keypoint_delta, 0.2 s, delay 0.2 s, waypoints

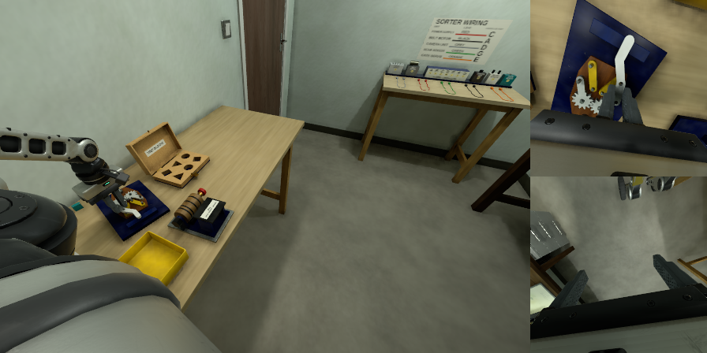R 392 75 -35, 0 100 0, -82 0 57, 110. L -450 487 409, 0 100 0, -44 0 -90, 13. Base. Head 34 42. Camera 541, 0 66 75, 100 0 0

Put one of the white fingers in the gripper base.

R500500501 L500502500506500512494500488 B499500500 E500499
